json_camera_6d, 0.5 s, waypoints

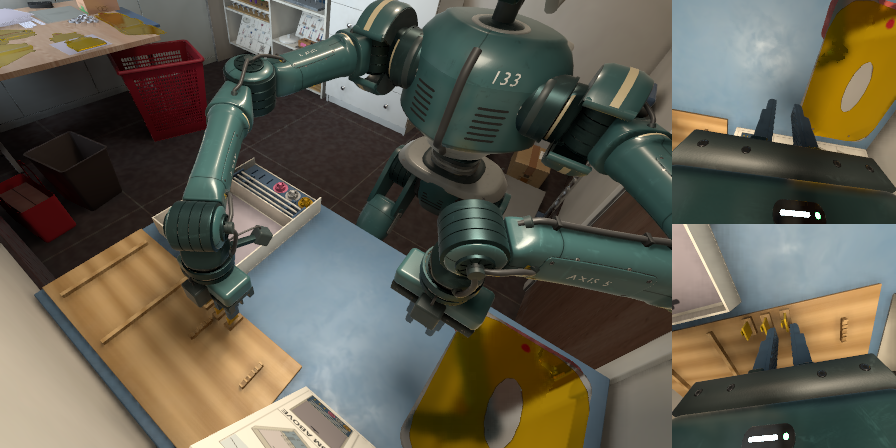R -189 142 560, -8 67 74, 80 49 -36, 18. L 128 143 483, -2 62 78, 80 48 -36, 22. Base. Camera 1371, 8 -67 -74
{"right": {"position": [-0.189, 0.142, 0.560], "rotation": [0.598, -0.561, 0.572, 0.797, 0.486, -0.358], "gripper": 0.018}, "left": {"position": [0.128, 0.143, 0.483], "rotation": [0.601, -0.617, 0.508, 0.799, 0.482, -0.358], "gripper": 0.022}, "base": [0.000, 0.000, 0.000]}

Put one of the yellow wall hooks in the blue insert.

{"right": {"position": [-0.191, 0.162, 0.584], "rotation": [0.600, -0.561, 0.571, 0.796, 0.492, -0.353], "gripper": 0.018}, "left": {"position": [0.128, 0.143, 0.484], "rotation": [0.601, -0.618, 0.508, 0.799, 0.482, -0.358], "gripper": 0.022}, "base": [0.000, 0.000, 0.000]}
